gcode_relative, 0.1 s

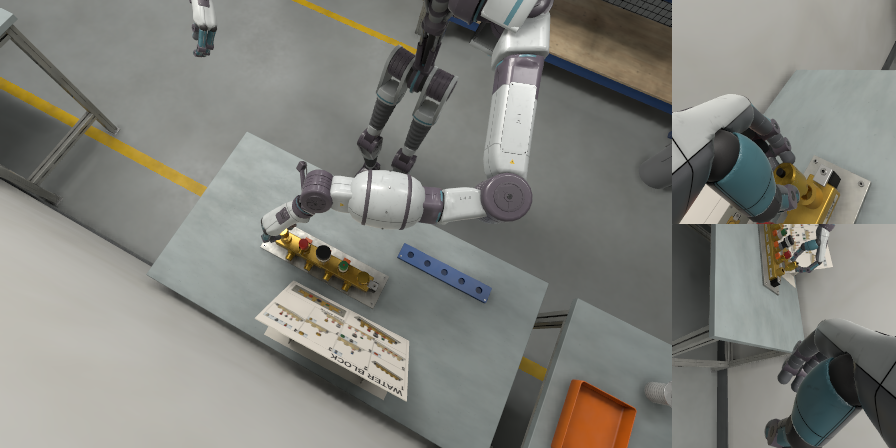R 418 -596 267, 40 -29 -87, 58 82 -1, 48, tips 22 24 153, 30 92 155, 6 92 154. L 746 -33 157, 0 0 -100, -88 48 0, 24, tips 22 -36 153, 34 -81 154, 9 -81 154. Camera 925 260 1219, -26 -15 -95, -56 83 2

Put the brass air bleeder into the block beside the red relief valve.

T2 G91 G1 X0.9 Y0.8 Z-2.1 A0.0 B0.0 C0.0 S9.2
